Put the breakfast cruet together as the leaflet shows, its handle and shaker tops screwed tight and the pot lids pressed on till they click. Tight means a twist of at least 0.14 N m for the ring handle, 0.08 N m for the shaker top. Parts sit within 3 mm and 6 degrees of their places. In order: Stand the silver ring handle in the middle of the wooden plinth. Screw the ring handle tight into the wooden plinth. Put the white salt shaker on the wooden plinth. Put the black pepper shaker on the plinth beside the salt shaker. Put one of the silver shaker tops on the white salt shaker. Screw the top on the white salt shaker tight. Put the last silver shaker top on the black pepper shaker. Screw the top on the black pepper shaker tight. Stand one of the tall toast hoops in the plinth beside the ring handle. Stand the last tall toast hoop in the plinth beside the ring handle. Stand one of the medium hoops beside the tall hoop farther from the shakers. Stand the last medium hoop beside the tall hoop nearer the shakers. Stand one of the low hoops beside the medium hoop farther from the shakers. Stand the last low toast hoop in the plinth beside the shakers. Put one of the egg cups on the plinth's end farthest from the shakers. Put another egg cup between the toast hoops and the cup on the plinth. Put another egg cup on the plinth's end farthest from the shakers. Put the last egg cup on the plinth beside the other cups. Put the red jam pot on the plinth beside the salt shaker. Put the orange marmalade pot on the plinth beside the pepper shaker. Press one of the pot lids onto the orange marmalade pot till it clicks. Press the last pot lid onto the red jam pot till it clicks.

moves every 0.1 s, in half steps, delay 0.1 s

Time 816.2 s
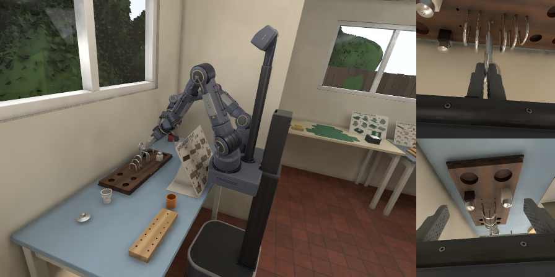C522 R437639610483582445595500470107e521565640 L429637540441579519470500405005e497526499

L504544572
L485570547e436552548
L468584522
L463576509
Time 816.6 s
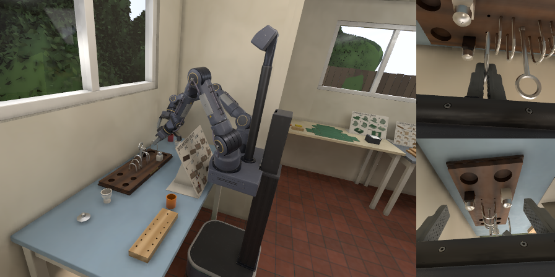C522 R437639610483582445595500470107e521566640 L430646556441579518470500405005e491533513

L468560507
L476540505
L483526501
L491514499
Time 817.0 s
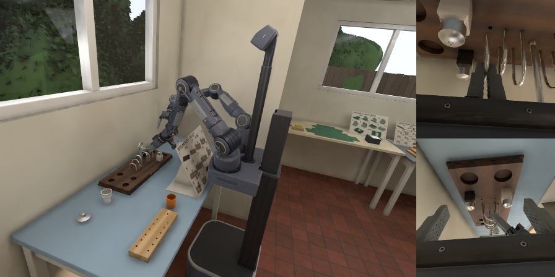C522 R437639610483582445595500470107e521565640 L423660558441579519470500405005e478544517

hold
hold
hold
L501500497
L499504498
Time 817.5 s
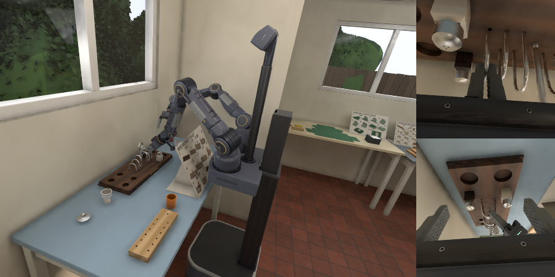C522 R437639610483582445595500470107e521565640 L421662558441579519470500405005e477546517

L499504498
L499502498
L501502497
hold
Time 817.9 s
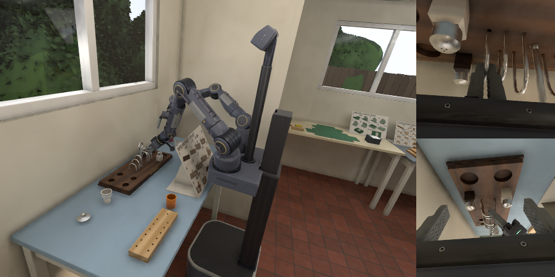C522 R437639610483582445595500470107e521565640 L421663558441579519470500405005e476547517

hold
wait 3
L503500497
L502502495
L500504496
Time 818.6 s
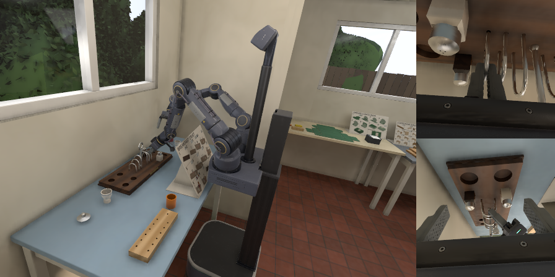C522 R437639610483582445595500470107e521565640 L421664557441579519470500405005e476547517

L502504499
L502506499
L501506497
L502506499
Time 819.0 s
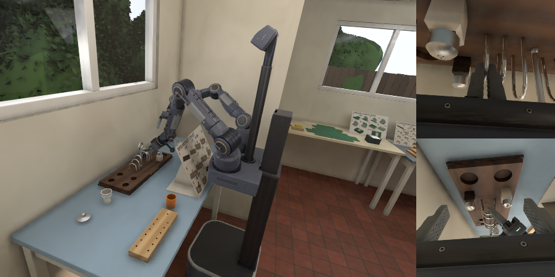C522 R437639610483582445595500470107e521565640 L421665557442579519470501405005e475548517

L502506499
L502506499
L501504497
L501504497
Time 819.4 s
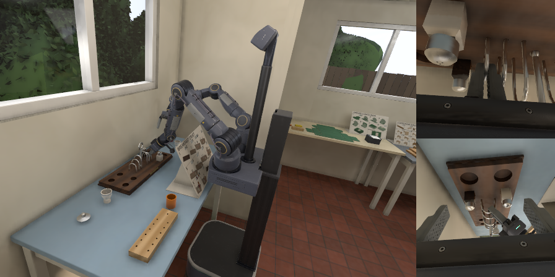C522 R437639610483582445595500470107e521565640 L421667558441579519470500405005e474549517

L502504499
L502504499
L501502497
L501504497
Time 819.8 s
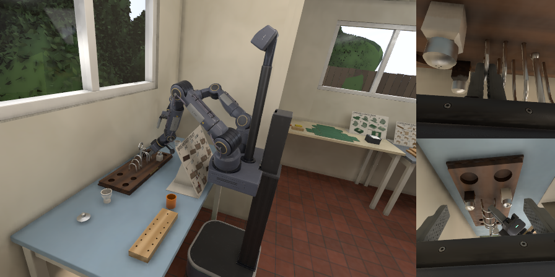C522 R437639610483582445595500470107e521565640 L421667557441579519470500405005e473550517

L501506497
L502508499
L502498499
L501496497
hold
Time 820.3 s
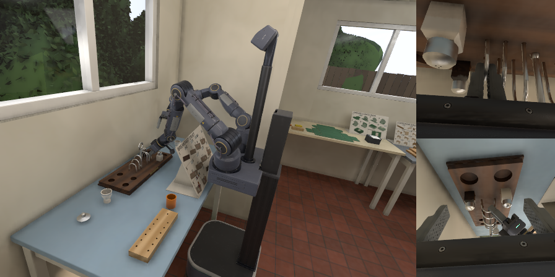C522 R437639610483582445595500470107e521566640 L421667557441579519470500405005e473550517

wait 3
L502498499500500500514
L502496499500500500506
hold
hold
